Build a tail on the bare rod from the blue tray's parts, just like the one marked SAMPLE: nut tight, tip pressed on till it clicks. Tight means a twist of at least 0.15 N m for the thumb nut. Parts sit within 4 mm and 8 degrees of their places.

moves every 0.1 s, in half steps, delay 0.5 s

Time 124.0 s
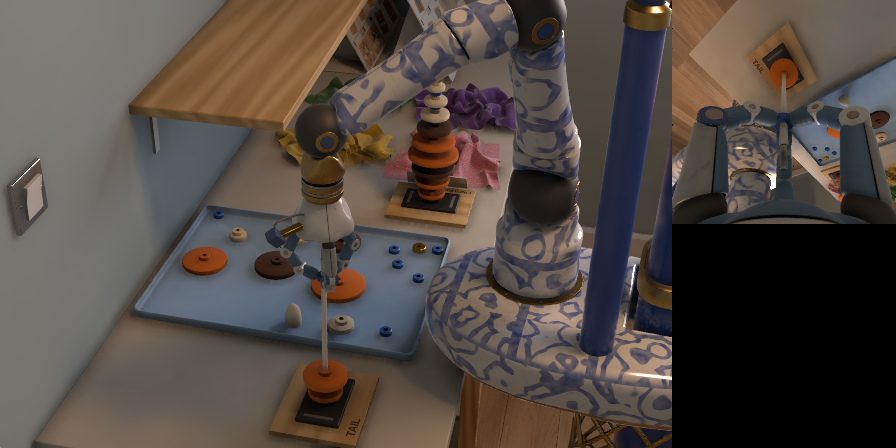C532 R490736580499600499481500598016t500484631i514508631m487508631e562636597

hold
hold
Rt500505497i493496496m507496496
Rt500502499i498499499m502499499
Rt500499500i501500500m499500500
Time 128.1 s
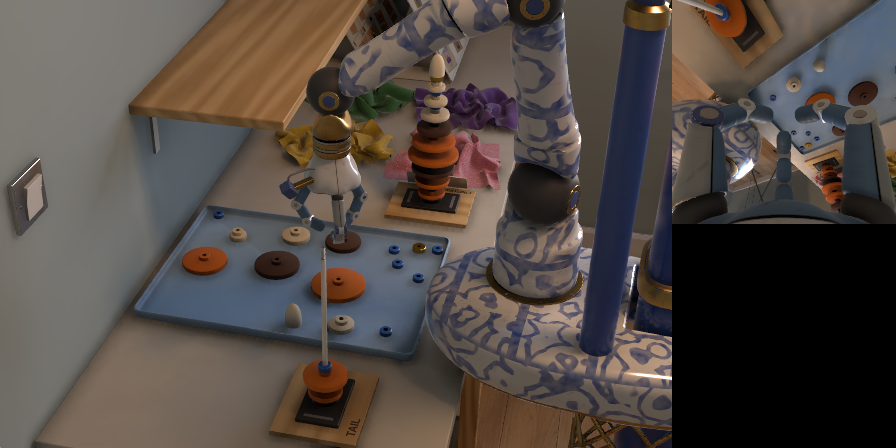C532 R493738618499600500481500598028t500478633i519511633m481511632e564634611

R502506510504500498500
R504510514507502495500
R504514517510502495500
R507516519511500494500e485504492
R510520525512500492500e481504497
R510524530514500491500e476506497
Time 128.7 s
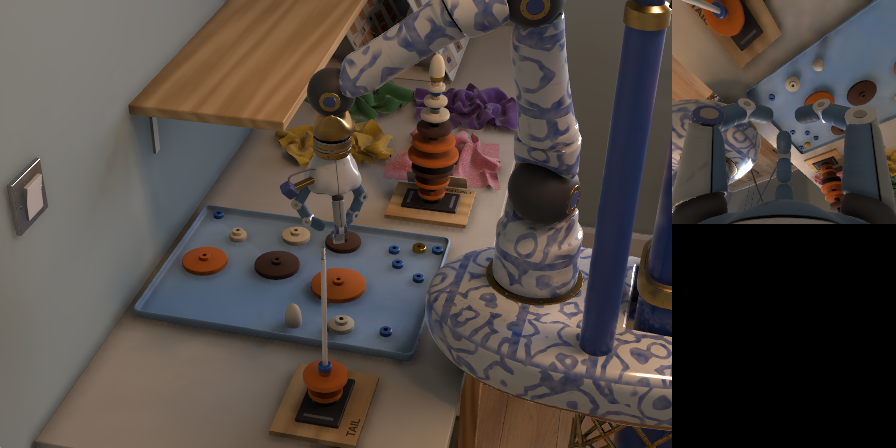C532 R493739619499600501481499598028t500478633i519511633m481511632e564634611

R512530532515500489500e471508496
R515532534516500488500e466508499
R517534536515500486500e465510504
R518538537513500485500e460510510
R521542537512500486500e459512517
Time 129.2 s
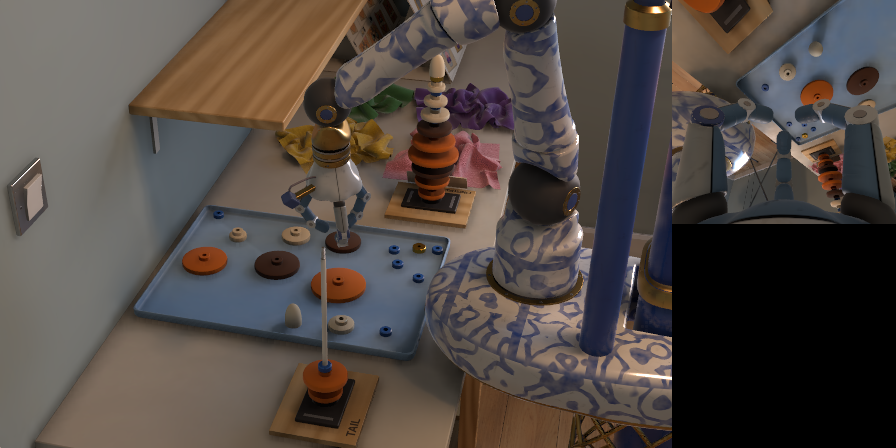C532 R495743625505599510482491598028t500478633i519511633m481511632e560635609

R522544535509498487500e458512527
R522544533508498485500e458516535
R522544530505498486500e459518544
R520544526499496489500e465516552
R518542521497496492500e471516560
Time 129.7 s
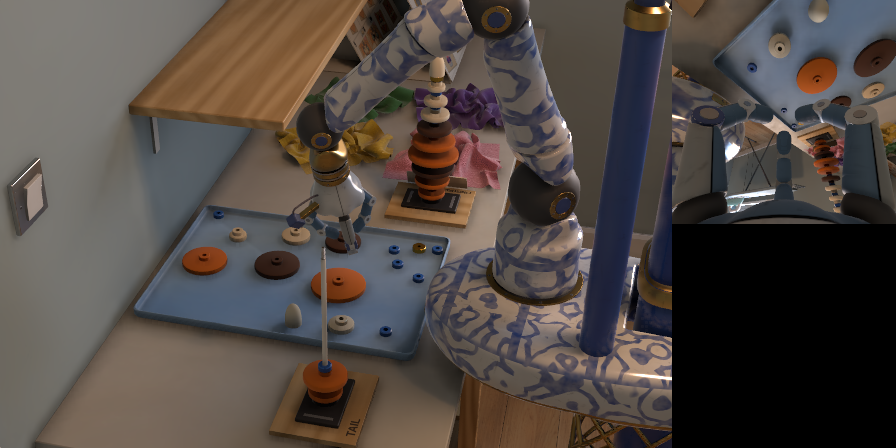C532 R500752635517596523480481596028t500478633i519511633m481511632e551637609

R515540516494498495500e478518568
R509536511491498498500e486518573
R505530507489498501500e497516577
R499524504488498505500e506516578
R493518502486500509500e516516578
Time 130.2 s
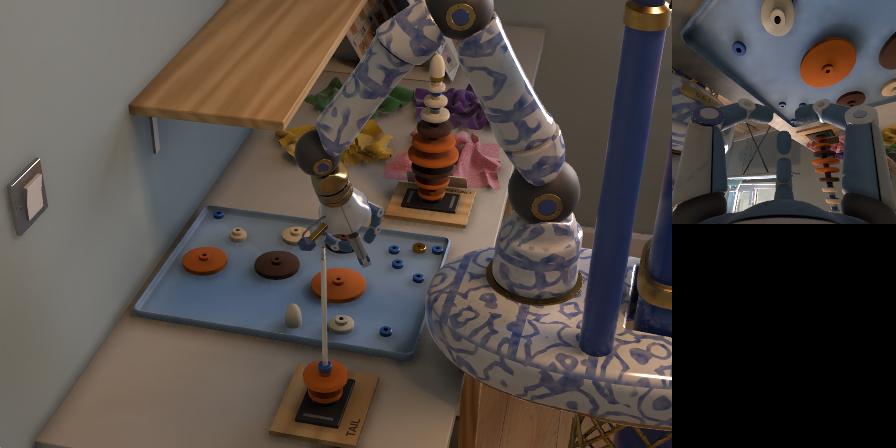C532 R506765643528592527475480595028t500478633i519511633m481511632e539642622

R487510502485500514500e525514578
R483502501485500517500e533514574
R479494503487502518500e538512568
R476488506490504520500e542512561
R474484509492504522500e545512555
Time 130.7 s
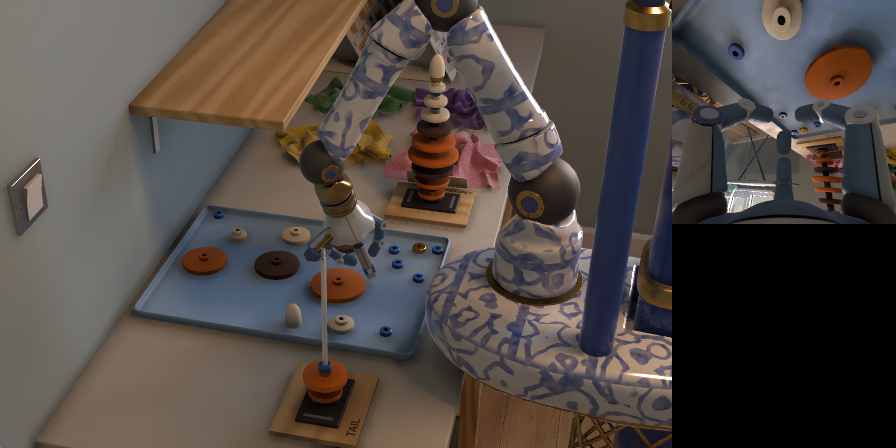C532 R507773644526595518474489596028t500478633i519511633m481511632e538647642

R474480509493502520500e546512548
R475476510494504519500e545510540
R478476513494504519500e542508534
R481478513495504517500e539506529
R484480512498504514500e533506521
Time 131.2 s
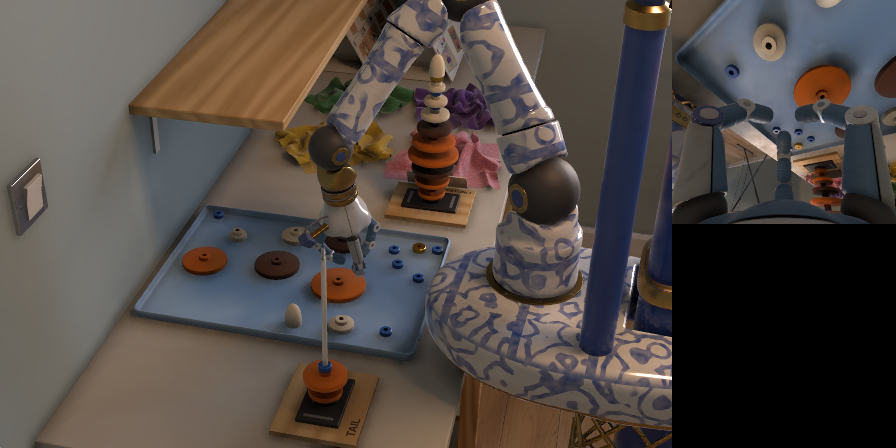C532 R501771645512599509476494597028t500478633i519511633m481511632e545649656

R488482508499502510500e525506514
R492488506499500507500e518502510
R496494505499500504500e509500505
R499498502e504500501
Re503500500
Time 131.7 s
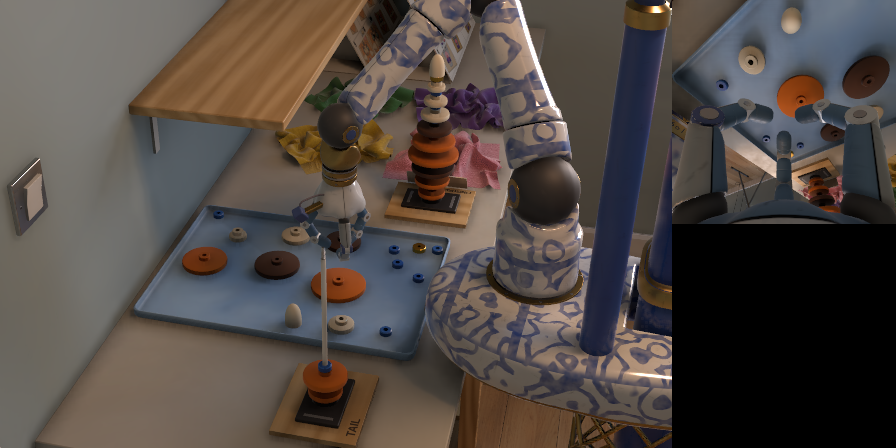C532 R494765648496600504481495598028t500478633i519511633m481511632e557652666

hold
hold
hold
R499502502
R498506506500496500500e498516520
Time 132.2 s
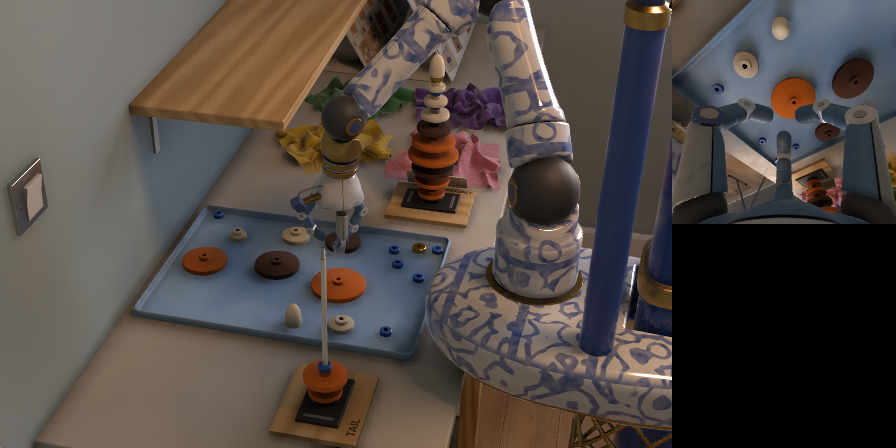C532 R492763649491600503481495598028t500478633i519511633m481511632e561653668

R494512510500492500500e498534538
R491518516502490501500e499550552
R487524521503488503500e500566561
R480528525502486504500e500582569
R474532530502488507500e503598572
R470534535504492511500e506610569
R466536539507496514500e507620562
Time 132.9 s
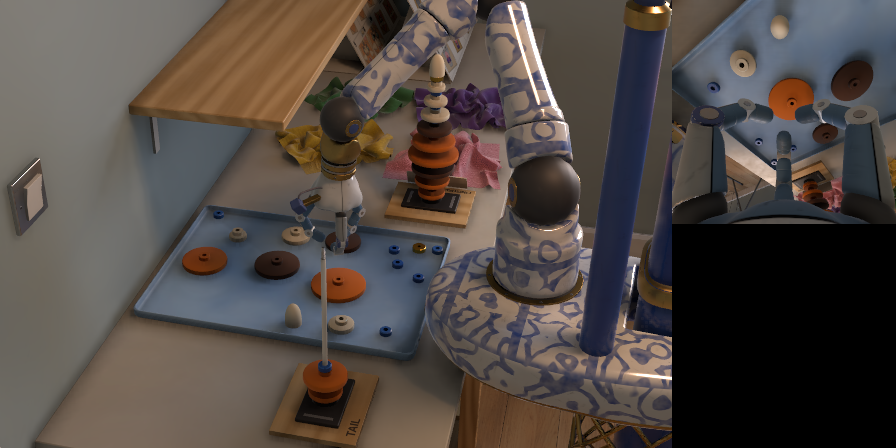C532 R491766651491600503477495597028t500478633i519511633m481511632e560659675

R463536542508500515500e509628553
R462534544508504518500e513632540
R465532543508508518500e510628528
R472530542508512515500e510618516
R477528538507514514500
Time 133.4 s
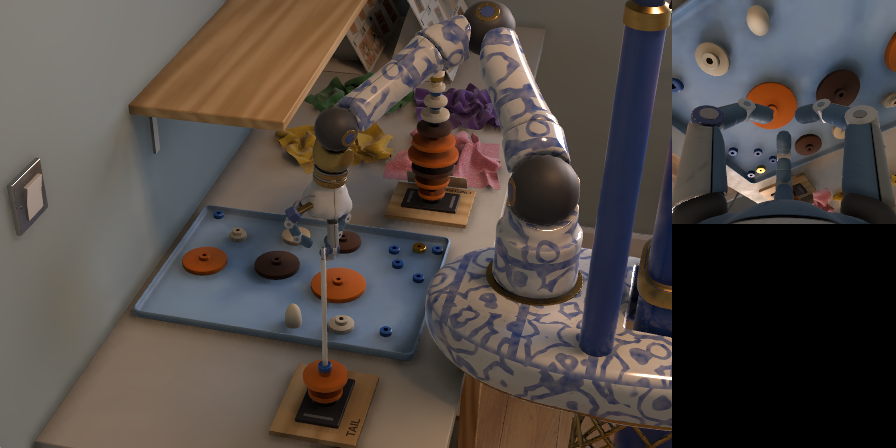C532 R484774659484599504469491595028t500478633i519511633m481511632e561685693

R482524532506514511500
R489518525506512508500
R494514516503508505500e508592497
Re508592497
R500502503
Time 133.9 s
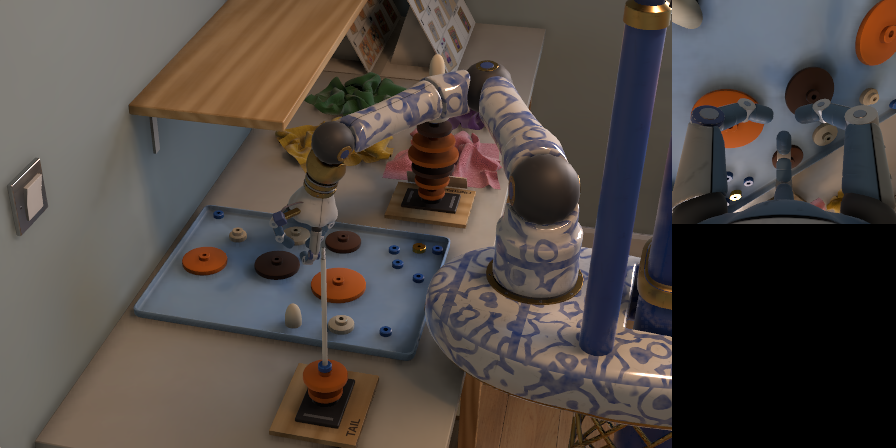C532 R475782670472595511478482596028t500478633i519511633m481511632e564715700

hold
hold
hold
R496504502
R490508505498502499500
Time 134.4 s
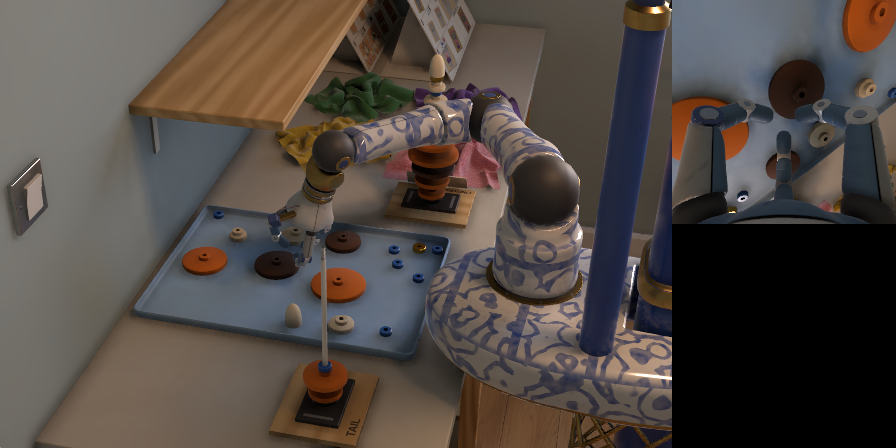C532 R473785674469594515484479597028t500478633i519511633m481511632e566727700

R484510510498502496500
R478512513497500495500
R474514514497500495500
R474516514498500496500
R479514508498500496500
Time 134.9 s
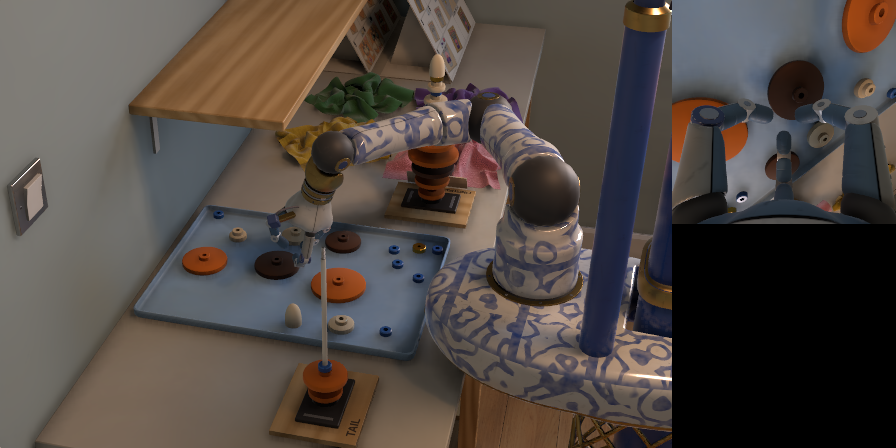C532 R473785675469594515484479597028t500478633i519511633m481511632e565727700

R485510505
R492504503
hold
hold
hold
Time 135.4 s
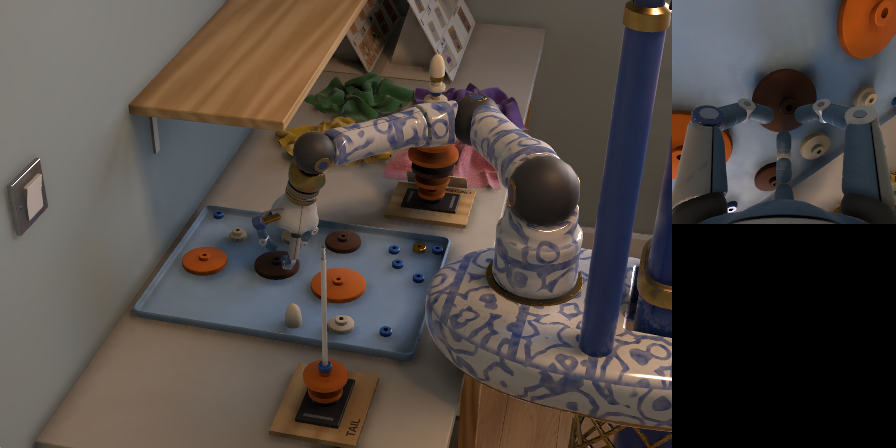C532 R467789678474596513484482597028t500478633i519511633m481511632e560728698

R500500500500500497500
R500500500497500495500e490504496
R497500500495500490500e486502495
R497500500493500486500e478498494
R494500500493500486500
R497500500493500486500
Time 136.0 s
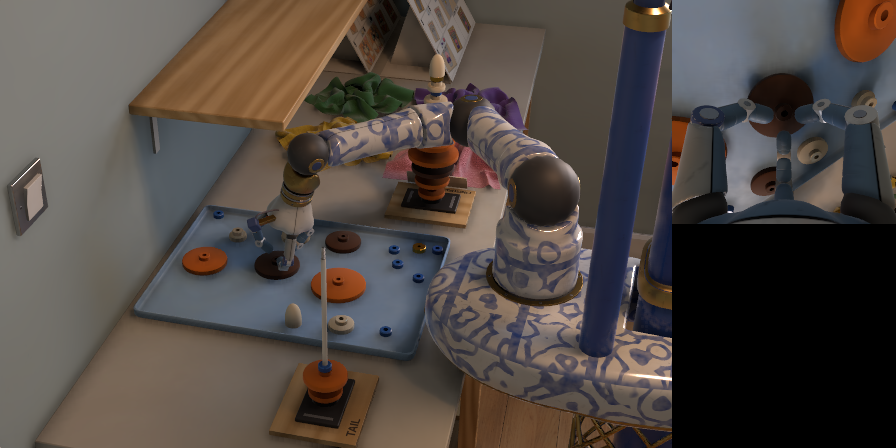C532 R466790678474596513484483597028t500478633i519511633m481511632e558728698

R497500500492500485500
R497500500492500485500
R497500500492500488500
R497500500492500488500
R497500500494500489500
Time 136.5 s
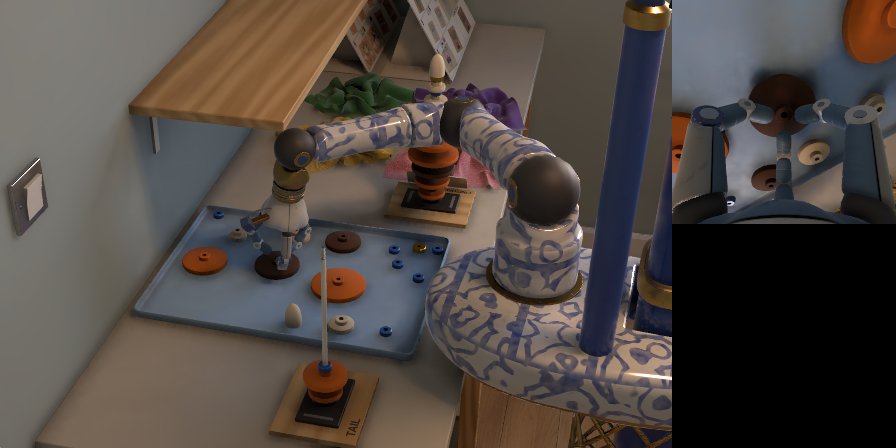C532 R465791678484598508483489598028t500478633i519511633m481511632e553728697

R497500500497500492500
R500500500498500496500
hold
hold
R500500500
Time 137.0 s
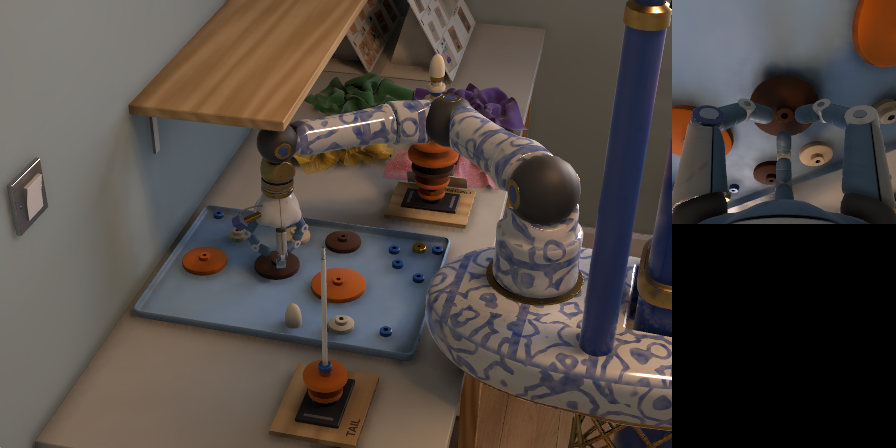C532 R465791678497600500482499598028t500478633i519511633m481511632e546726694

R500504500
R502506501
R502508501
R502506501
R500506500
R500506500
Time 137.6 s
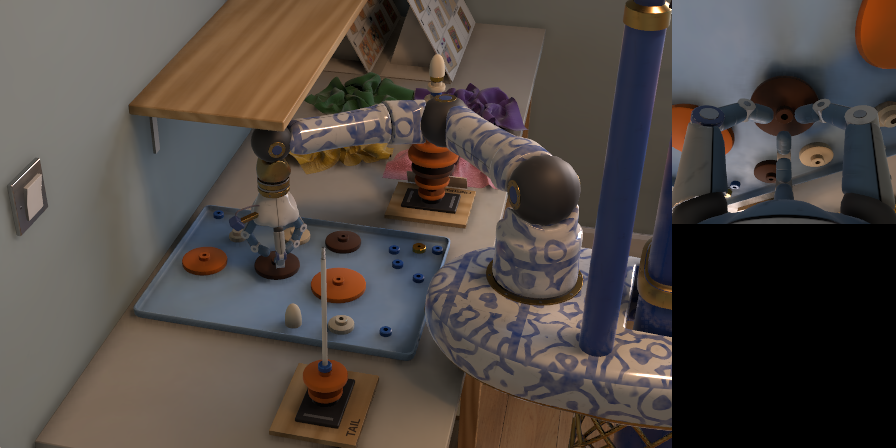C532 R465791678499600500482500598028t500478633i519511633m481511632e545726694

R498506499
R498506499
R500506500
R500506500e501510498
R502506501
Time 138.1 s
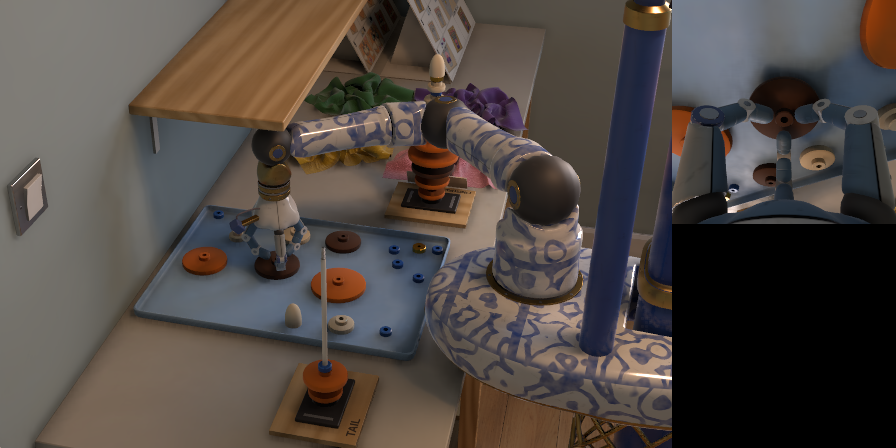C532 R465793678499600500482500598028t500478633i519511633m481511632e545727694

R500500500
Rt500499500
hold
hold
hold
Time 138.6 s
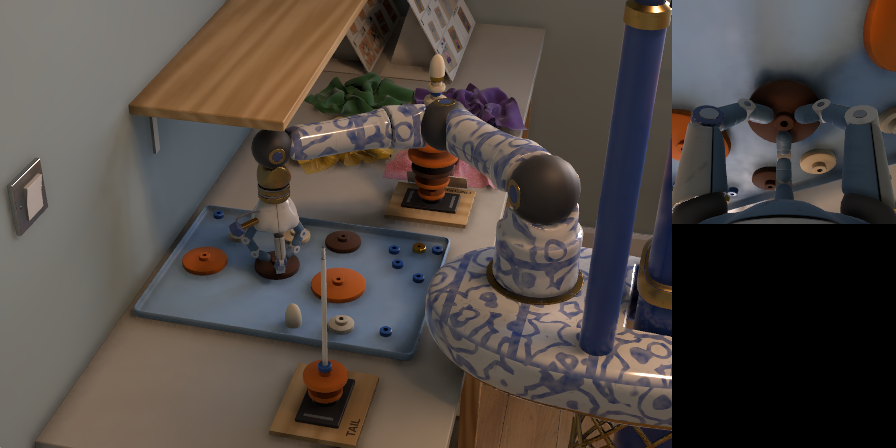C532 R465794678499600500482500598028t500478632i519511632m481511632e545728694

hold
Rt500503500i498498500m503499500
Rt500505500i496498500m504498500
hold
Rt500504500i496498500m504498500
Rt500503500i496498500m504498500
Rt500499500i501500500m504498500
R503502500t500500499i498499498m502499498
Rt500503497i495497496m504497496
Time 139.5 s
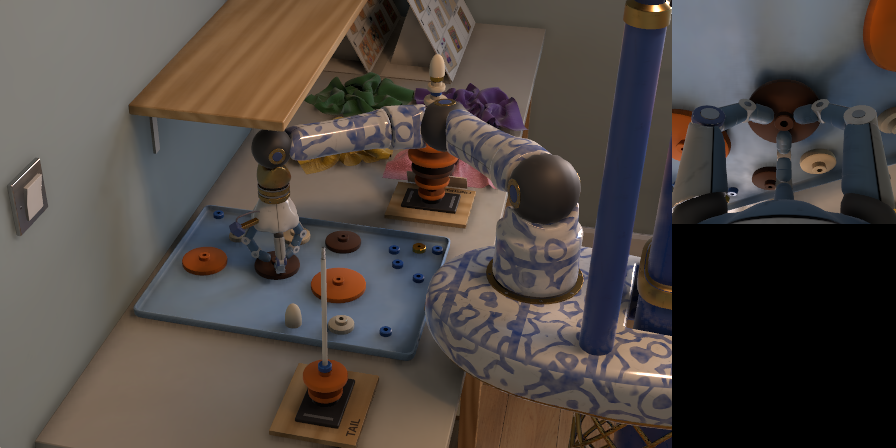C532 R465794678499600500482500598022t500481632i517510632m483510632e545728694

R500500500t500506497i491495495m506496495
Rt500503498i494497497m504498497
R500500500m504498498
Ri496498498
hold
R500502500t500503499i496497498
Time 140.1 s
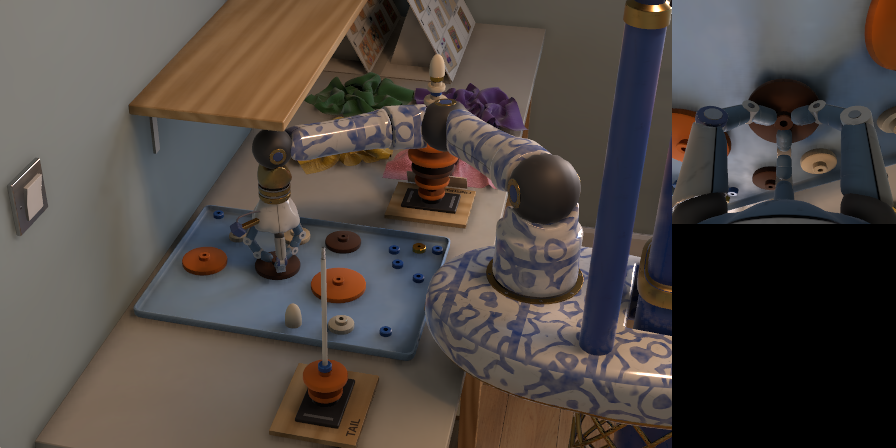C532 R465795678499600500482500598018t500482632i515508632m486508632e545728694

hold
Ri495497497m505497497
Rt500504498
Rt500505497i494496496m506496496
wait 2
R500494500t500505498
R498488499
R495488490
R493492478
R489496461
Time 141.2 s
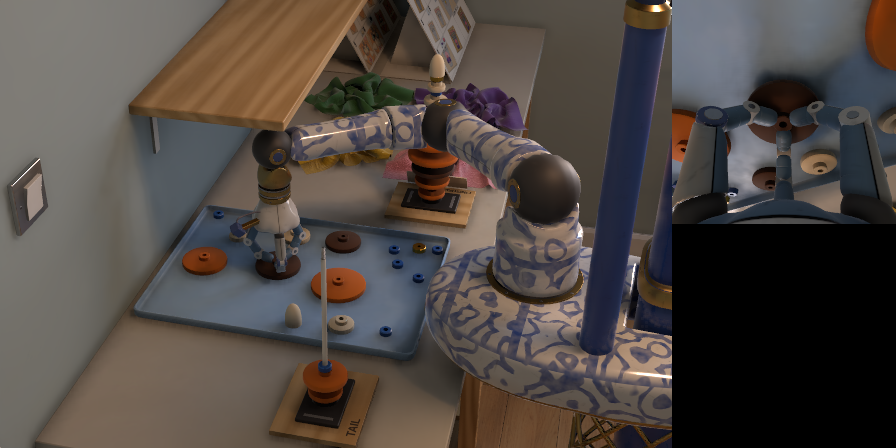C532 R465795678499600500482500598017t500483631i514508631m486508631e545728694

R487498448e475504489
R485500439e471508485
R484502433e468508482
R486502431e466504481
R488504431e468504482
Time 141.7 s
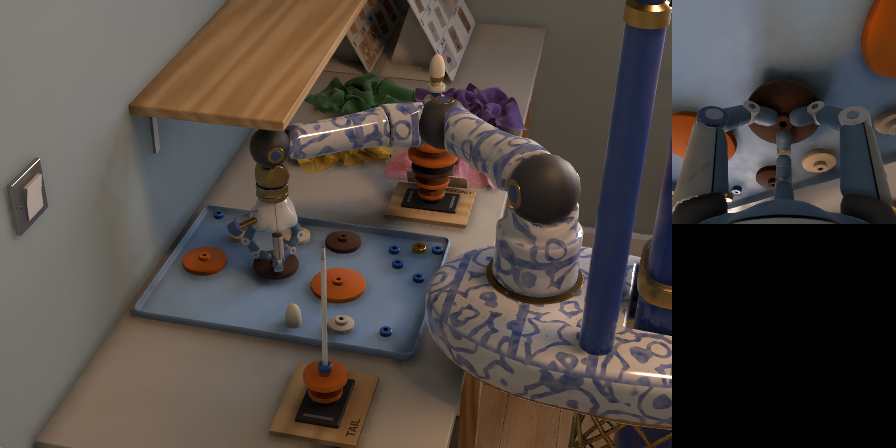C532 R464793674499600500482500598017t500483632i514508631m486508631e543726693

R490502435e470504482
R493498444e475504483
R498498466
R499500489
hold
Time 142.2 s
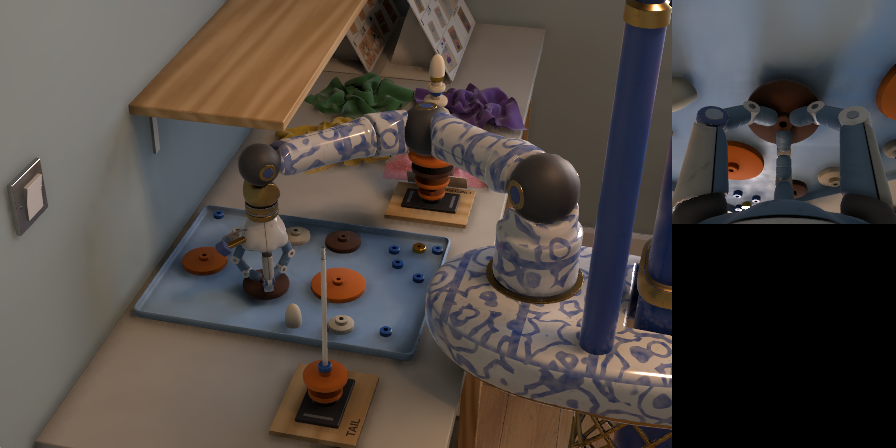C532 R460793658499600500482500598017t500483632i514508631m486508631e536728690

hold
R498492485t500506497i493495496m507495496
R495482469t500507496i492494495m508495495
R492472448
R491466434e463488475
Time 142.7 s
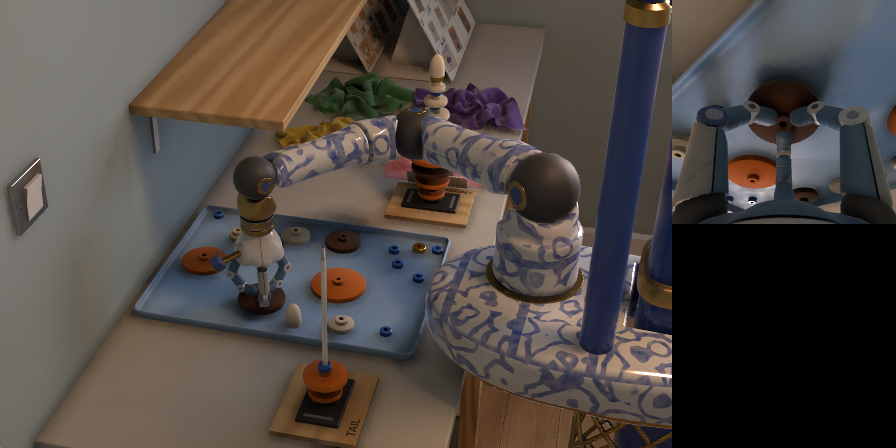C532 R459793649499600500482500598017t500483632i514508631m486508631e531728686

R495460424e461488471
R499458422e464486471
R508452427
R514450432
R517442435
